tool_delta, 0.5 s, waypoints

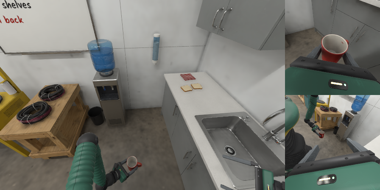R 371 590 164, -71 47 52, 33 -43 84, 110. L -79 962 317, 62 52 59, 69 0 -72, 77. Base. Head 9 40. Camera 1727, 0 65 76, 100 0 0

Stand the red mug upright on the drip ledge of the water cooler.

R500500500 L500500500500500500484 B660546547
